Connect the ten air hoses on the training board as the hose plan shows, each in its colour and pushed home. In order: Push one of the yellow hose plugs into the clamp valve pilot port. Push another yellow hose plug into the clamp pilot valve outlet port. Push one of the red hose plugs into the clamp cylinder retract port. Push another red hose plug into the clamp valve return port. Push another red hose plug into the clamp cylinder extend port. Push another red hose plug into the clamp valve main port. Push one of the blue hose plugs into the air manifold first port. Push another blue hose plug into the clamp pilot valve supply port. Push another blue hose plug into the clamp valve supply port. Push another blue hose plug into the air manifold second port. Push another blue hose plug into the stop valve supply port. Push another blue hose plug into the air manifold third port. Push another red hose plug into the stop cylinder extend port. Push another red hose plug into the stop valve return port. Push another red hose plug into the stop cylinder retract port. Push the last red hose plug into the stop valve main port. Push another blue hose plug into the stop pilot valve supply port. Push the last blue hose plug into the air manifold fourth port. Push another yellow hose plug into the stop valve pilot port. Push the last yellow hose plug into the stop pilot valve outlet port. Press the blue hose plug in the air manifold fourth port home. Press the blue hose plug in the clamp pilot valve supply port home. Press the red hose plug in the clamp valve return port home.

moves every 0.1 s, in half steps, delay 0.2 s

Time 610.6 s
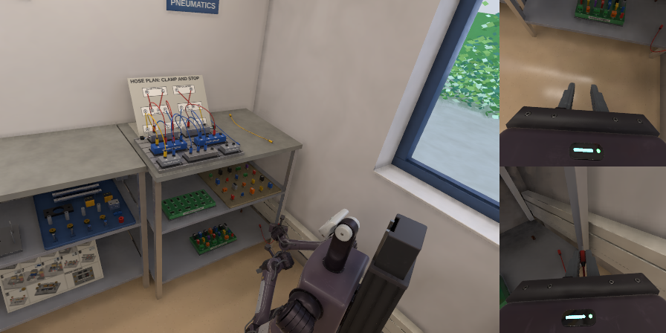C531 R589829633516544588598499482011e653780547 L554810524462582543575501566030e547798428

hold
hold
hold
hold
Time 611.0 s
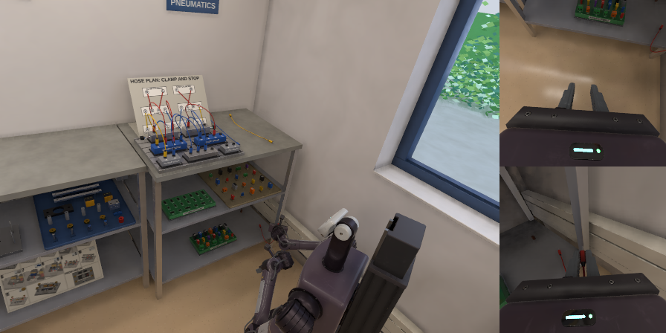C531 R588829633517544588598499482011e653780547 L554810524462582543575501566030e547798428

R500494500 L500496500
R500488500e499492499 L500490500e500490500
R500480497e499484499 L500482497e500482500
R500474497e499478499 L500476497e497476500
R501470499e499474499 L500472500e499470501
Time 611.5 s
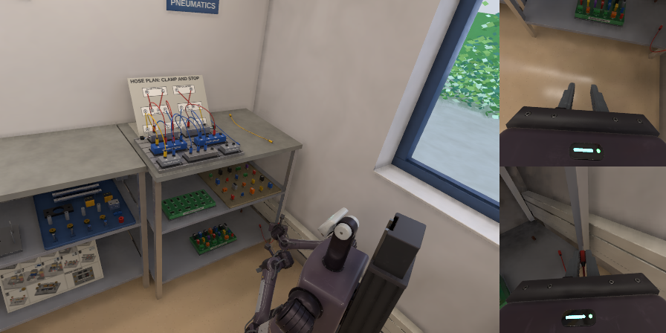C531 R588827633517544588598499482011e653779547 L554809524462582543575501566030e547797429

R500464500e499466499 L500464500e499464501
R499458499e497462500 L501458499e501460501
R500452500e500460500 L500454497e504460502
R501446499e501458501 L499448499e508460503
